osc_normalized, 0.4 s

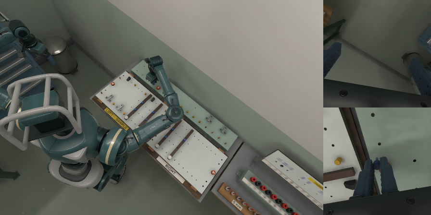R 526 -230 53, 1 -1 -100, 93 -37 1, 12. L 339 362 194, 0 0 -100, 0 100 0, 110. Base. Camera -59 -402 1047, 40 6 -91, 34 -94 9

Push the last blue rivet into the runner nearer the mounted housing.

[-0.429, -0.354, 0.032, 0.000, 0.000, 0.000, 1.00, 0.000, 0.000, 0.000, 0.000, 0.000, 0.000, -1.00, 0.000, 0.000, 0.000]
